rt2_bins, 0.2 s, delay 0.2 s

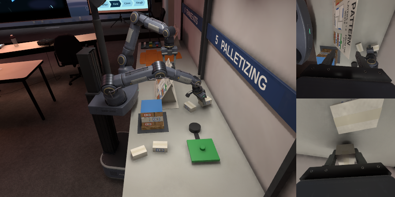R 693 32 56, 32 20 -93, -54 84 0, 54. L 435 77 361, 0 0 -100, 98 18 0, 66. Base. Camera 530 -1178 919, -18 80 -57, 98 17 -7

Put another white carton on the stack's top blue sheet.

0 99 109 143 127 130 155 153 128 128 128 128 128 128 103 128 128 128
